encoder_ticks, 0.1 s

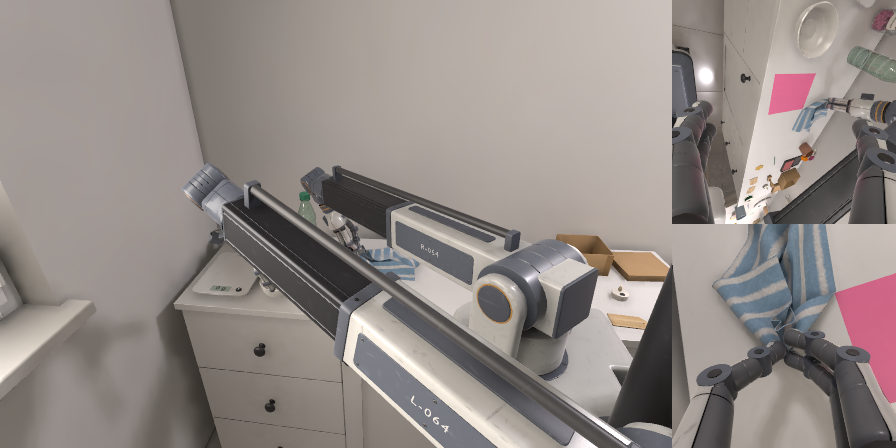R joints 48 87 264 -22 -105 -130, 393 -680 858, -48 -1 -88, 15 98 -9, 0, tips 0 -7 143, 12 8 145, -12 7 145. L joints -35 102 232 33 -92 140, 521 -327 1039, -21 -52 -83, 23 -85 47, 126, tips 0 75 145, 12 -74 147, -12 -74 147. Torso joints 601. Camera 242 363 1478, 18 -87 -46, -98 -18 -5
2592,3036,264,1798,851,567,0,0,-7,143,12,8,145,-12,7,145,1646,3205,232,2420,999,3635,126,0,75,145,12,-74,147,-12,-74,147,601

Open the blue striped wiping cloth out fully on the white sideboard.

2578,3017,271,1792,882,590,0,0,-5,142,12,6,144,-12,5,144,1646,3205,232,2421,999,3635,126,0,75,145,12,-74,147,-12,-74,147,601
